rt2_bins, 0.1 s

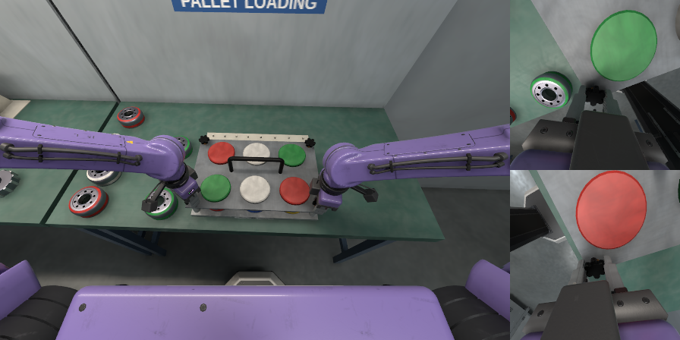R 353 -189 98, 0 0 -100, 98 -21 0, 34. L 367 195 105, 0 1 -100, -61 -79 0, 34. Base. Head 0 57. Camera 120 1 646, 54 0 -84, 0 -100 0

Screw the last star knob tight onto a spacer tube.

0 128 128 128 128 128 94 199 128 128 128 128 129 87 199 128 128 128 128 128
